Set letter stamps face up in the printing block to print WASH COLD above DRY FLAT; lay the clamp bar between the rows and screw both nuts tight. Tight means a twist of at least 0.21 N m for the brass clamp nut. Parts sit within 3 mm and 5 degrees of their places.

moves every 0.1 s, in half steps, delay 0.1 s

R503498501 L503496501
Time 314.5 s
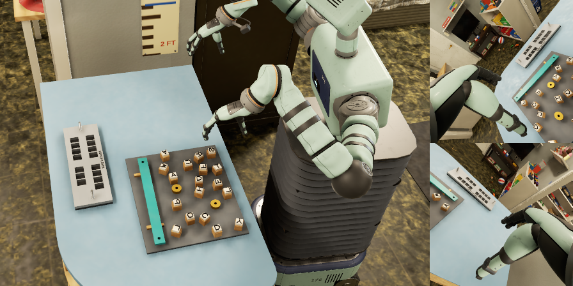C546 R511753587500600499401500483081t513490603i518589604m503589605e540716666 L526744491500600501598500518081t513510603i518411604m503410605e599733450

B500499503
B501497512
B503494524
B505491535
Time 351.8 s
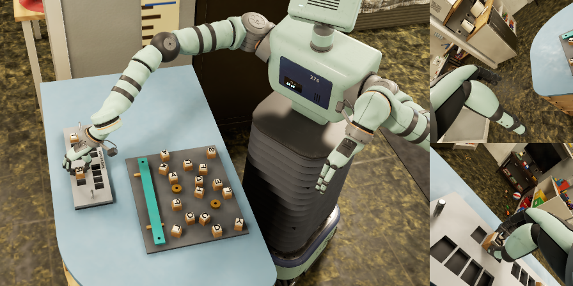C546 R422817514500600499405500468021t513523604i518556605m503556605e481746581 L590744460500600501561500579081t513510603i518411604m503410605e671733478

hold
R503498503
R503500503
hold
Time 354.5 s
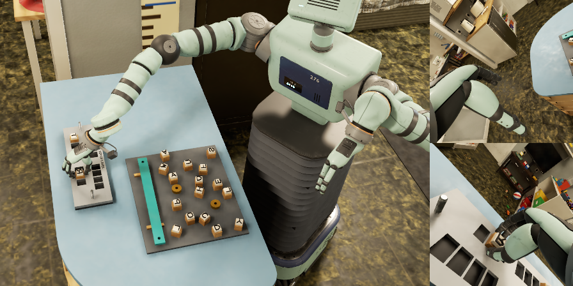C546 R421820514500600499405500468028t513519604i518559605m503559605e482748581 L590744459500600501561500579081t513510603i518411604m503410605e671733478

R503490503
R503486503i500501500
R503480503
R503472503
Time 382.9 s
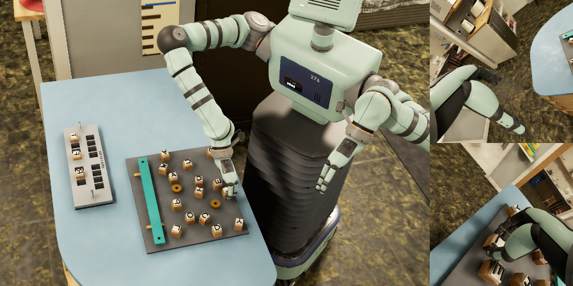C546 R535820505500600500532500405024t513520605i518556606m503556606e487735575 L590744459499600501561500579081t513510603i518411604m503410605e671733478

Rt502522492i499486495m501494497
Rt502521493
Ri499485495m500493497
Rm500493498
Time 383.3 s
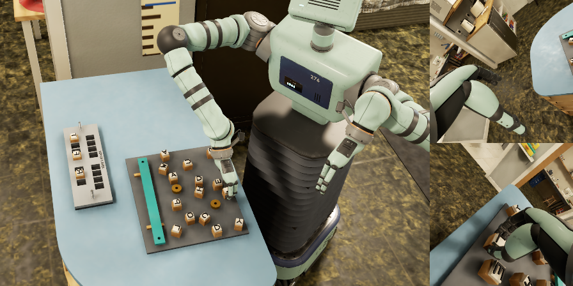C546 R535820505500600500532500405021t513523604i518555605m504556605e487735575 L590744459499600501561500579081t513510603i518411604m503410605e671733478

hold
hold
R499482503
R499464503
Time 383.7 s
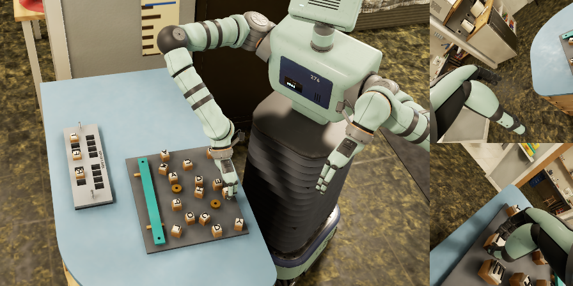C546 R535819505500600500532500405021t513522604i517555605m503556605e487735575 L590744459499600501561500579081t513510603i518411604m503410605e671733478

R499448504500502500500
R492438507500504500500
R464448513500514500500
R435468521500524500500e485474545
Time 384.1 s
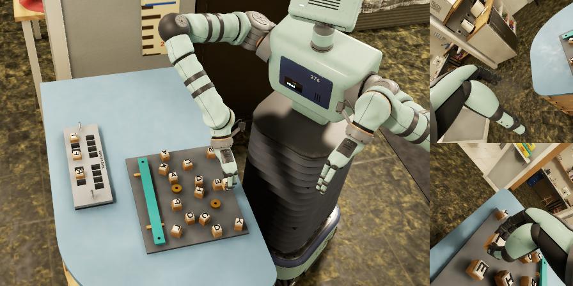C546 R533808506500600500530500404021t513522604i517555605m503556605e488727578 L590744459499600501561500579081t513510603i518411604m503410605e671733478

R419484524500530500500
R416494525500532500500
R416498525500532500500
R417498524500532500500
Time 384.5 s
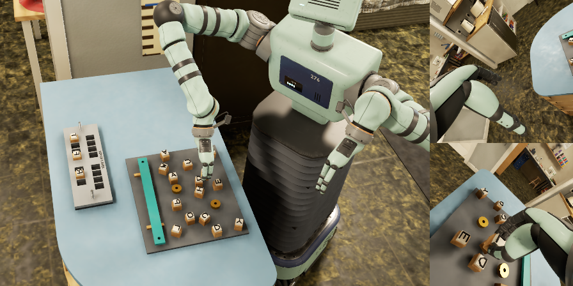C546 R517805510501600499510499400021t513522604i517555605m503556605e483724589 L590744460499600501562500579081t513510603i518411604m503410605e671732478

R417500524500532500500
R416498525501532502500
R418496526501534502500
R421496527500534500500
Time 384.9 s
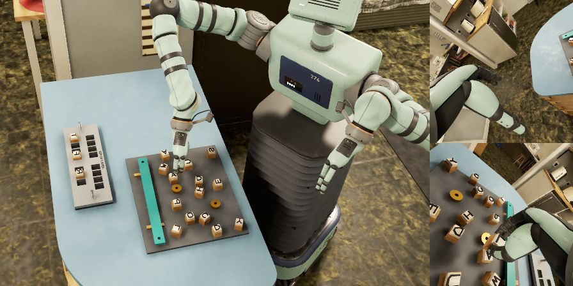C546 R496806515501600499482499402020t513522604i517555605m503556605e479725600 L590744459499600501562500579081t513510603i518411604m503410605e671732478

R419496528500532500500
R416496527501532502500e497498524
R416496525501532502500
R417498524501532502500
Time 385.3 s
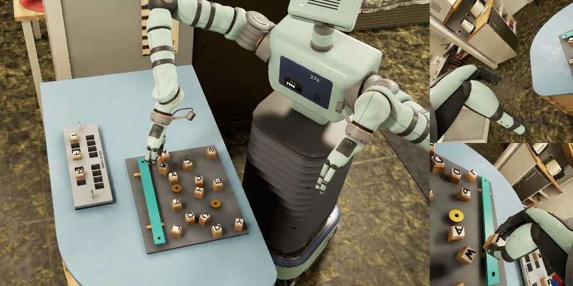C546 R477806521501600499458500409020t513522604i517555605m503556605e478725607 L590744460500600501562500579081t513510603i518411604m503410605e671733478

R417500524500532500500
R420502525500532500500
R418498526501532502500
R416494525501532502500
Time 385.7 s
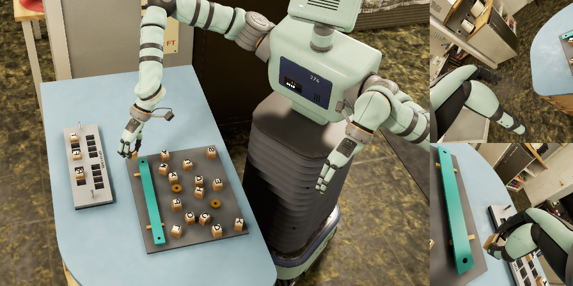C546 R458806526501600499437500423020t513522604i517555605m503556605e477727611 L590744460500600501561500579081t513510603i518411604m503410605e671733478

R418496526501534502500
R418498526501534502500
R418498526499532503500
R419498524499532503500
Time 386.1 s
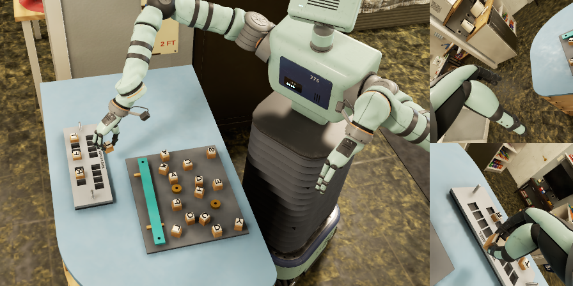C546 R439806532501600499419500441020t513522604i517555605m503556605e476729612 L590744460500600501561500579081t513510603i518411604m503410605e671733478

R419498524501532502500e500510473
R421496523501532502500
R429504521501528502500
R440514517501522502500
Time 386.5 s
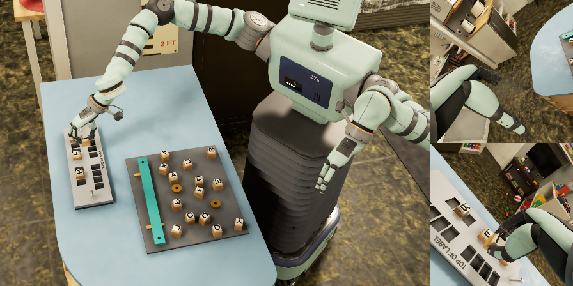C546 R421806537501600499407500463020t513522604i517555605m503556605e476731608 L590744460499600500561500579081t513510603i518411604m503410605e671732478

R466522511501514502500
R490528503
R501524502
R504518501
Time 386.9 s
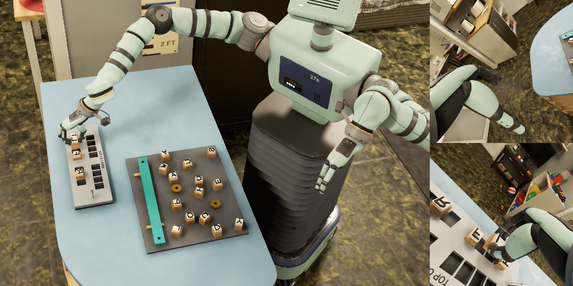C546 R414812539500600500404500471020t513522604i517555605m503556605e475737603 L589744460500600501561500579081t513510603i518411604m503410605e671732478

R504512501
R503510501498500501500
hold
hold
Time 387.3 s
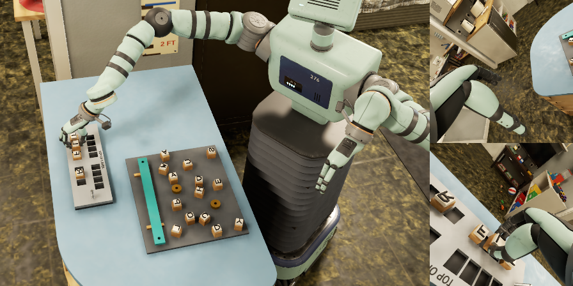C546 R414816539500600499404500471020t513522604i517555605m503556605e475739603 L590744460500600501561500579081t513510603i518411604m503410605e671732478

hold
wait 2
R504496501
hold
hold
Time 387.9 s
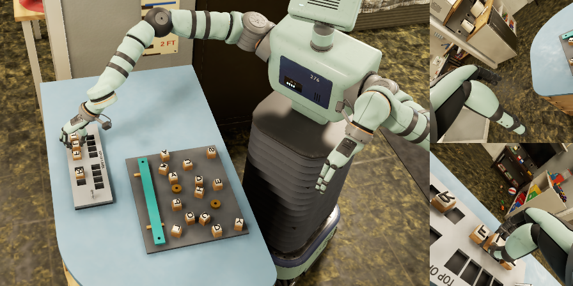C546 R414815539500600499404500471020t513522604i517555605m503556605e475739603 L590744460500600501561500579081t513510603i518411604m503410605e671732478

hold
R502498499
R499500498502498499500t501520494i501486496
R499502498
R499502498
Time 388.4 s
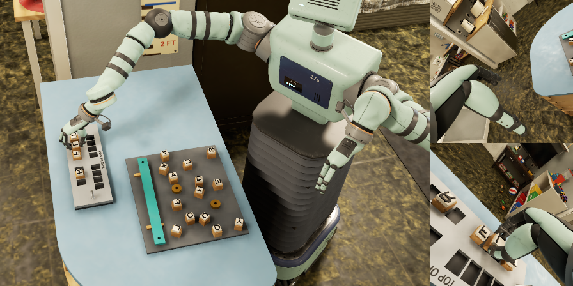C546 R414816538500600500405500470020t513522604i518555606m504556605e475739602 L590744460500600501561500579081t513510603i518411604m503410605e671732478

hold
R503498501
hold
hold
Rt503521493i498488496
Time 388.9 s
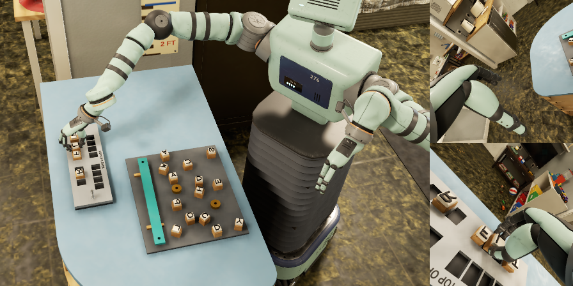C546 R414817538500600500405500470020t512522604i519554606m504556605e475740601 L590744460500600501561500579081t513510603i518411604m503410605e671732478

R503498503
R503500503
hold
R503498501
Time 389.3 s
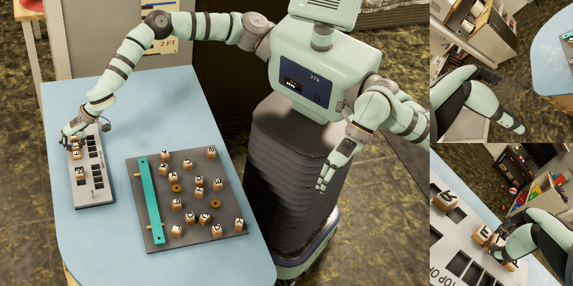C546 R414817538500600500405500470020t512522604i518555606m504556605e475740601 L590744460500600501561500579081t513510603i518411604m503410605e671732478

R501500502
R501500502
hold
hold
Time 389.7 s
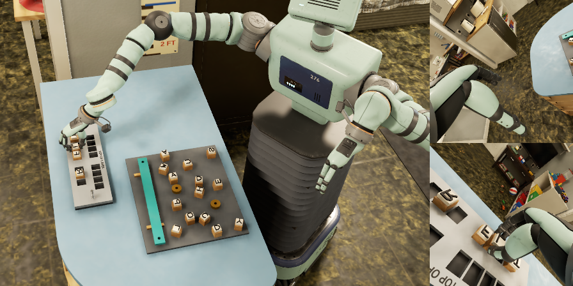C546 R414818538500600500405500470020t512522604i518555606m504556605e475741601 L590744460500600501561500579081t513510603i518411604m503410605e671732478

R503498501
R503500501
hold
R501498502
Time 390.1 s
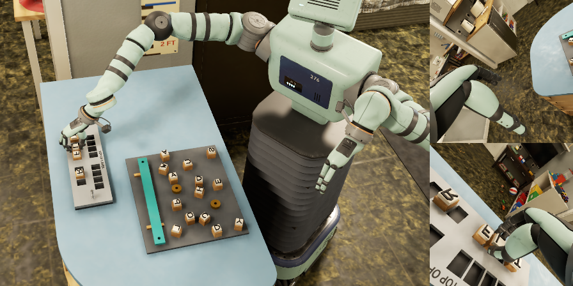C546 R414818538500600500405500470020t512522604i518555606m504556605e475741601 L590744460500600501561500579081t513510603i518411604m503410605e671732478

R501498504
Rt503521493i500487495m499493497
R503500501
R503500501
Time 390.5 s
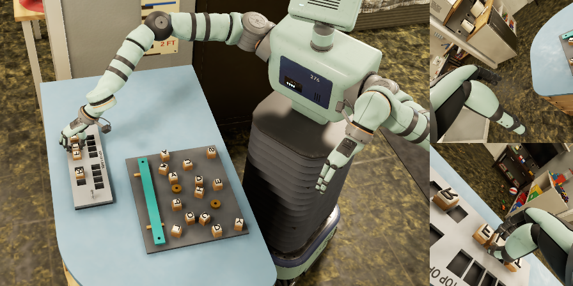C546 R414818538500600500405500470020t513522604i518555605m503556605e475741601 L590744460500600501561500579081t513510603i518411604m503410605e671732478

hold
R501498502i499487496m501494498
R503500501
hold
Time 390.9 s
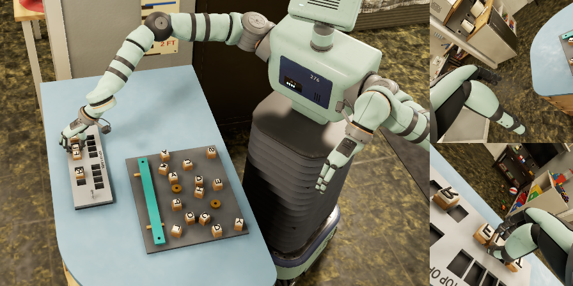C546 R414819538500600500405500470020t514522604i519555605m503555605e475742601 L590744460500600501561500579081t513510603i518411604m503410605e671732478

hold
R501498502
hold
R503498501
hold
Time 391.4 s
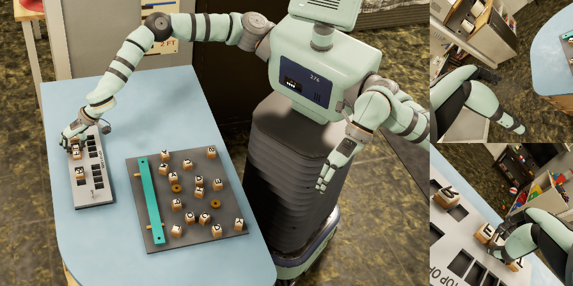C546 R414819538500600500405500470020t514522604i519555605m503556605e475742601 L590744460500600501561500579081t513510603i518411604m503410605e671732478

hold
Rt501511497i499493498m500497499
Rt499500500i500499500m500499500
Rt500499500i500501500m500501500
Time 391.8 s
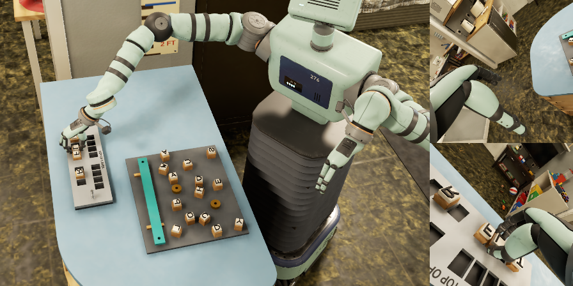C546 R414819538500600500405500470021t514522604i519555605m503556605e475742601 L590744460500600501561500579081t513510603i518411604m503410605e671732478

Rt500499500i500502500m500502500
Rt500499500i500502500m500503500
Rt500498500i500503500m500503500
Rt500496500i500504500m500503500
Ri500503500
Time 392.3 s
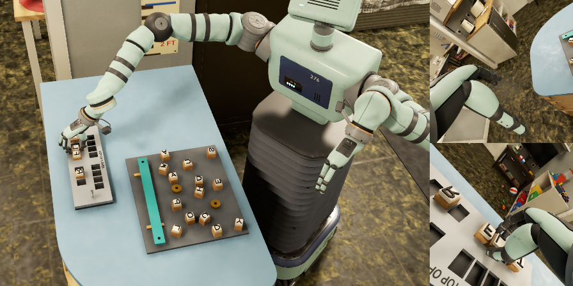C546 R414820538500600500405500470027t513519605i519558606m503559605e475742601 L590744460500600501561500579081t513510603i518411604m503410605e671732478

Rt500499500
Ri499501500
R503492503
R503488503
R501480502
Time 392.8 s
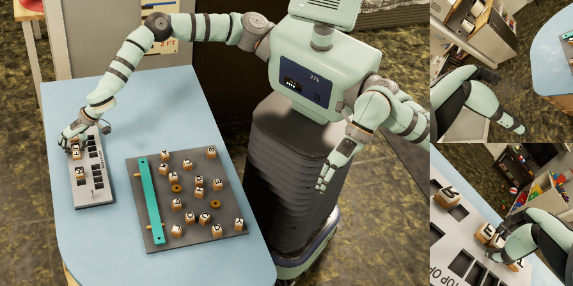C546 R414819538500600500405500470031t513517605i518561606m503561605e475742601 L590744460500600501561500579081t513510603i518411604m503410605e671732478

R501474502t499500500
R503470501
R504468501
R504472501
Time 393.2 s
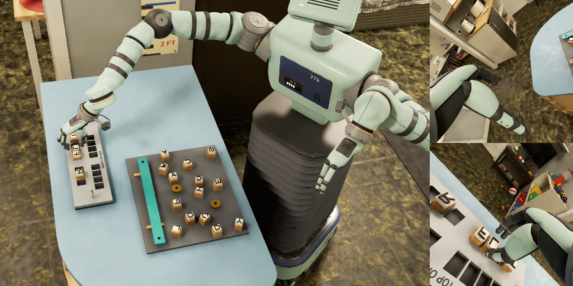C546 R414815538500600500405500470031t513517605i518561606m503561605e475739602 L590744460500600501561500579081t513510603i518411604m503410605e671732478

hold
hold
hold
hold
R506482500
